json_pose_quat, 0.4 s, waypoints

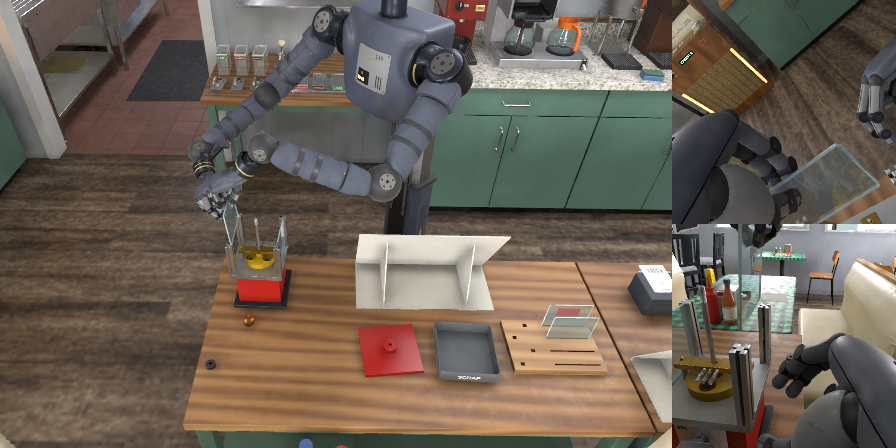R 561 -158 999, -18 65 -74, 79 54 28, 41, tips 15 19 124, 24 75 125, 6 75 125, -10 40 66, -21 39 60. L 618 -29 1134, 3 -3 -100, -72 70 -4, 0, tips 15 -39 123, 24 -51 125, 5 -51 125, -10 -43 56, -22 -42 50. Base. Camera 1126 972 2000, -51 -56 -65, -75 66 1
{"right": {"position": [0.561, -0.158, 0.999], "rotation": [0.232, -0.393, -0.847, -0.274], "gripper": 0.041, "thumb": [0.015, 0.019, 0.124], "index": [0.024, 0.075, 0.125], "middle": [0.006, 0.075, 0.125], "ring": [-0.010, 0.040, 0.066], "little": [-0.021, 0.039, 0.060]}, "left": {"position": [0.618, -0.029, 1.134], "rotation": [0.008, -0.389, 0.921, -0.018], "gripper": 0.000, "thumb": [0.015, -0.039, 0.123], "index": [0.024, -0.051, 0.125], "middle": [0.005, -0.051, 0.125], "ring": [-0.010, -0.043, 0.056], "little": [-0.022, -0.042, 0.050]}, "base": [0.000, 0.000, 0.000]}

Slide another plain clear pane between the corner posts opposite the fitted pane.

{"right": {"position": [0.561, -0.157, 0.999], "thumb": [0.015, 0.018, 0.124]}, "left": {"position": [0.608, -0.039, 1.130], "rotation": [0.008, -0.390, 0.921, -0.020], "thumb": [0.015, -0.057, 0.116], "index": [0.021, -0.042, 0.121], "middle": [0.005, -0.041, 0.120], "ring": [-0.011, -0.043, 0.056], "little": [-0.021, -0.042, 0.050]}}
